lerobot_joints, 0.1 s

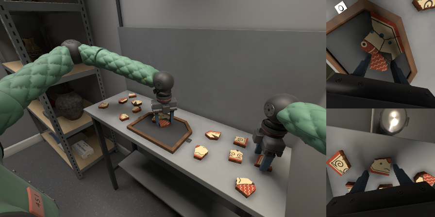R joints 110 66 -111 113 96 -85 114, 697 -399 842, 0 0 -100, -93 -37 0, 69. L joints 106 31 -104 114 -80 79 -49, 666 12 844, 0 0 -100, 78 -63 0, 59. Torso joints 472. Base. Camera 187 -370 1286, 67 54 -51, 62 -79 -2
{"right_j1.pos": 110.3, "right_j2.pos": 66.0, "right_j3.pos": -110.8, "right_j4.pos": 112.9, "right_j5.pos": 96.2, "right_j6.pos": -84.8, "right_j7.pos": 113.5, "right_grip.pos": 63, "left_j1.pos": 106.0, "left_j2.pos": 31.2, "left_j3.pos": -104.4, "left_j4.pos": 113.8, "left_j5.pos": -80.2, "left_j6.pos": 79.0, "left_j7.pos": -49.0, "left_grip.pos": 53, "t1.pos": 472.5, "forward.pos": 0.0, "left.pos": 0.0, "turn_left.pos": 0.0}

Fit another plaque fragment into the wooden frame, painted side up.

{"right_j1.pos": 110.3, "right_j2.pos": 66.1, "right_j3.pos": -110.8, "right_j4.pos": 112.9, "right_j5.pos": 96.3, "right_j6.pos": -84.9, "right_j7.pos": 113.5, "right_grip.pos": 26, "left_j1.pos": 105.9, "left_j2.pos": 31.2, "left_j3.pos": -104.4, "left_j4.pos": 113.9, "left_j5.pos": -80.3, "left_j6.pos": 79.0, "left_j7.pos": -49.0, "left_grip.pos": 62, "t1.pos": 472.4, "forward.pos": 0.0, "left.pos": 0.0, "turn_left.pos": 0.0}
